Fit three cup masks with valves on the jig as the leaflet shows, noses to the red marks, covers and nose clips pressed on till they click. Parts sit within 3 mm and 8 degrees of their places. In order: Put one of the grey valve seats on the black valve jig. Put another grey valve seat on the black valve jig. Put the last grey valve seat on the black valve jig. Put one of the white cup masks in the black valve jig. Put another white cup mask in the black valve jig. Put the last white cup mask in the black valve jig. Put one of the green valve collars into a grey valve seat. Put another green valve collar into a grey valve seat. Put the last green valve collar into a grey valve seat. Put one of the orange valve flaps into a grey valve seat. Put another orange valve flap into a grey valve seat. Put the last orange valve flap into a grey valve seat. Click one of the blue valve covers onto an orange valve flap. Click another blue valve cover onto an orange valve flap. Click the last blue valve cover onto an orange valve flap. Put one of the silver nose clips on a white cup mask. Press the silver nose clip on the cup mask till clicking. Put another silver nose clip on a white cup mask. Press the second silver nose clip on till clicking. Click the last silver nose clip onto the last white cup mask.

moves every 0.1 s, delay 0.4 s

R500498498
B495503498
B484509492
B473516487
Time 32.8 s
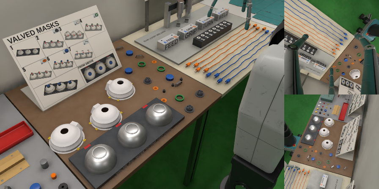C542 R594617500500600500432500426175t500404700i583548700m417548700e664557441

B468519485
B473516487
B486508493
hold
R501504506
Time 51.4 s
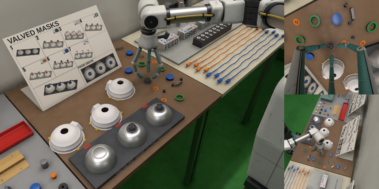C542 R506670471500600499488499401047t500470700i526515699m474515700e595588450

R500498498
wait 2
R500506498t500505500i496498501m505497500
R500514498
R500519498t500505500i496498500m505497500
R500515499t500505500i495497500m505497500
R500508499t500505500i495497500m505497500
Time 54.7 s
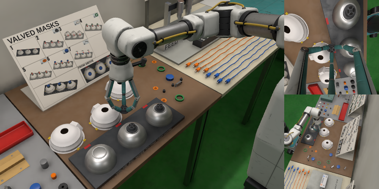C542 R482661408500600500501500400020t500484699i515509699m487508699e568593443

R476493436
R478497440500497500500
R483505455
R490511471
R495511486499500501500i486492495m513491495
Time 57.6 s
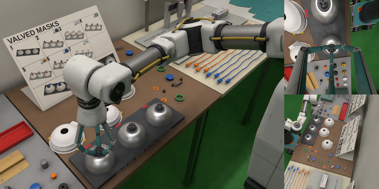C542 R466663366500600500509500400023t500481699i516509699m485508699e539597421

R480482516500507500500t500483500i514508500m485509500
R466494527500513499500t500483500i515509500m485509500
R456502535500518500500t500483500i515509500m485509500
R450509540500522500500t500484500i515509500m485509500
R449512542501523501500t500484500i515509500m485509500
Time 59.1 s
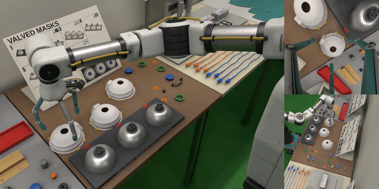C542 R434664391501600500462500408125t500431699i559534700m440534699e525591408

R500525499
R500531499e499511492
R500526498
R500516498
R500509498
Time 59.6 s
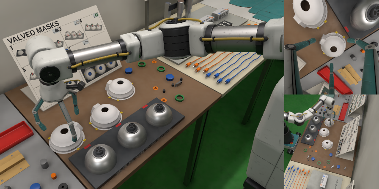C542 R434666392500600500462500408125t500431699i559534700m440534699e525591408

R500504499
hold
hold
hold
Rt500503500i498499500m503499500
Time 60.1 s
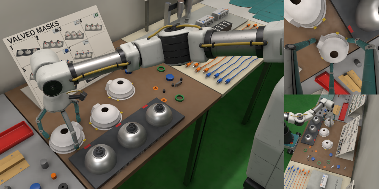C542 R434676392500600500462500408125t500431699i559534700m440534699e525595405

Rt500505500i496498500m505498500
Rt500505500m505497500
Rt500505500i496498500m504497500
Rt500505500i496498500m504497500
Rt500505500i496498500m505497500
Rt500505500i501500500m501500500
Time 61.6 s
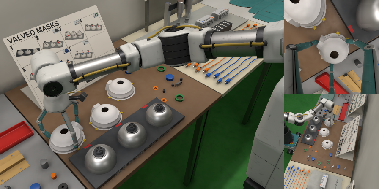C542 R434676392500600500462500408108t500442699i554531699m447530699e525595405

R513467488500482500500
R519471484500478500500
R523474481500476499500
R525479479500476499500
R526481478500476499500e510492516
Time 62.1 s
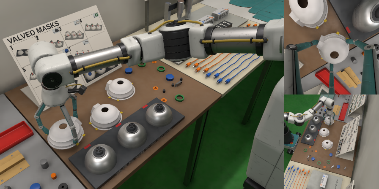C542 R435668391500600500467500406108t500442699i554531699m448530699e525592408

R527484477500476499500
R528485477500476499500i480490499m521490499
R529487476500476499500
R529488476500476499500
R529493475499476499500
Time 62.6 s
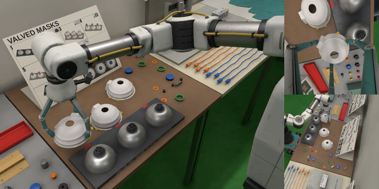C542 R444657384499600501500501400108t500442699i553531699m447530699e530589416

R528499476500476499500
R525510478500476499500
R521520481500476499500i479491499
R514528487499476499500
R508530493499478500500
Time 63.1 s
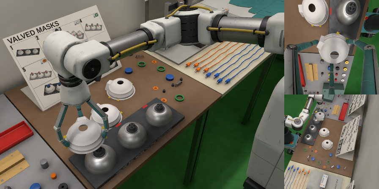C542 R456652374500600501535501406108t500442699i554531699m448530699e534588422

R504530496499484500500
R502527498500492500500
R501519498
hold
hold
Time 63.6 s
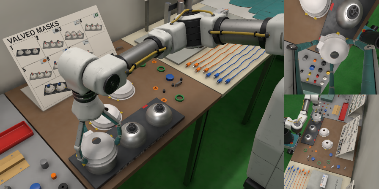C542 R464660368500600500565500424108t500442699i553532699m447530699e537591423

hold
hold
R499500499
R499501499500499500500
R499502499
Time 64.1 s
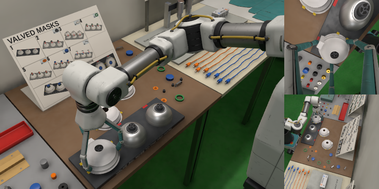C542 R465668368500600500570500429108t500442699i553532699m447530699e538595422

R499504499m521491499
R500505499
R500505499
R500505499
R500505499
R500506499
R500505498
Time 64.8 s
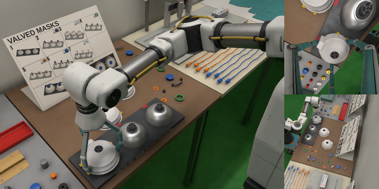C542 R464669368500600500571500429108t500442699i553532699m448531699e538595422

R500504498
R500502498
R500501499i479492499m521491499
hold
hold
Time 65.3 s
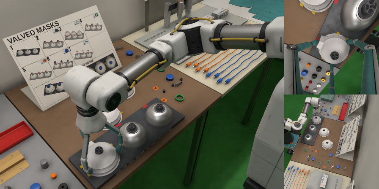C542 R464672368501600500571500429108t500442699i553532699m448531699e538597422

R500500499t500506500i490496500m511495500
R500499499t500499500i500499500m500499500
Rt500499500i501500500m499500500
R500498499t500498500i501500500m499501500
R500493499t500498500i501501500m499501500
R500486499t500497500i502501500m498501500
R500474501t500491500i507504500m494504500
R500465507t500486500i511506500m489506500
R500465525m492504500
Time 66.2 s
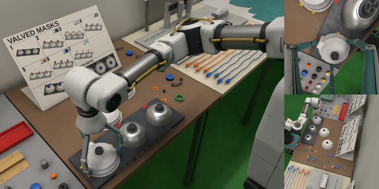C542 R464672368500600500571500429112t500440699i555533699m445532699e538597421

R500471544i503501500
R500482560
R500492567
R499499569
R499502569
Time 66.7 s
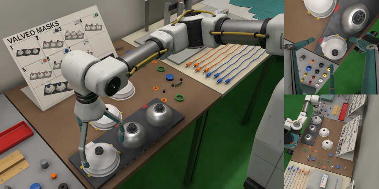C542 R464661372500600500571500429138t500426699i566539699m435538699e539592424

R500505566e519493515
R500509561e517495512
R500514545
R500517528
R500513512
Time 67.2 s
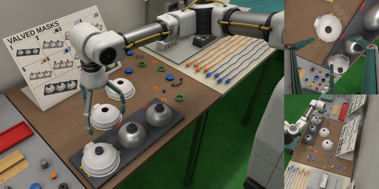C542 R464659401501600499571499429138t500425699i566538699m435538699e548587434

R500507504
hold
hold
hold
R500513499t500504500i497498500m503498500
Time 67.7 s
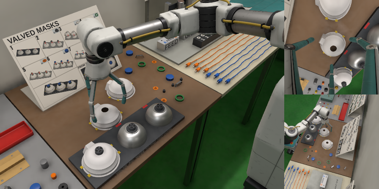C542 R463665417501600499571499430138t500425699i566538699m435538699e553587437

R500526499t500506500i495497500m505497500
R500533499t500506500i495497500m505497500
R500527499t500506500i495497500m505497500
R500516499501501501500t500506500i495497500m505497500
Rt500506500i495497500m505497500
Rt500506500i495497500m505497500
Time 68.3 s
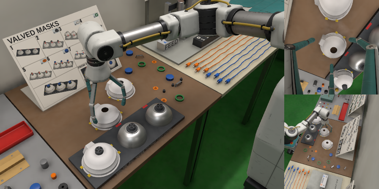C542 R463669417501600500571499429131t500429699i563536699m438536699e553589436

R501499498500500500500t500506500i495497500m505497500
Rt500506500i495497500m505497500
R500499499t500504501
R500499499t500509500i488493500m512493500
Rt500514500i481489500m519489500
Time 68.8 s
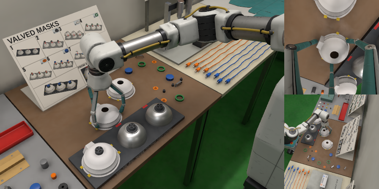C542 R463676417500600500570500429112t500439699i555532699m446531699e553593435

R500494499t500515499i479488499m521488499
R500488498
R501475498
R504463495
R513454486i480489500
R524451474e513479514
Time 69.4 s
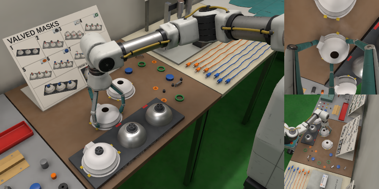C542 R463676417500600500570500429107t500442699i553531699m447530699e553593435

R535456462
R542465456
R547479452
R547494452
R538517460
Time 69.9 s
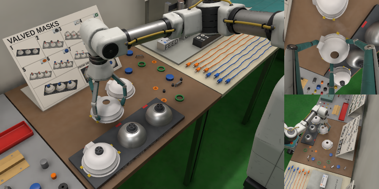C542 R467662413500600500570500429107t500443699i553531699m448531699e556587438

R527536471
R514543484
R506537492
R502522497
hold
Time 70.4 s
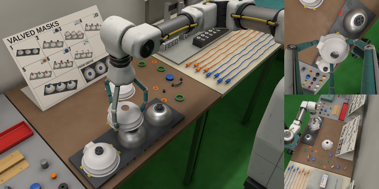C542 R485654395499600501570501429107t500443699i553531699m448531699e564587443

R500502499
Ri479489499m521489499
hold
hold
hold
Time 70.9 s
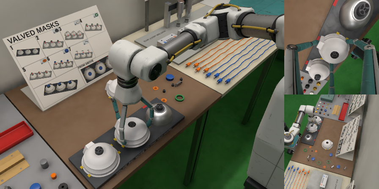C542 R489668392500600500570500429107t500443699i553531699m448531699e566594441

R500501499500501500500
R499502500
R500504500
R500505499
R500505498
R500505499
R500505499
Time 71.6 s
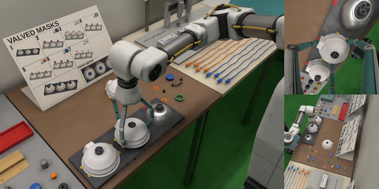C542 R489669392500600500570500428107t500443699i553531699m448531699e566594441

R500506499i479490499m521490499
R500505499
R500504498
hold
hold
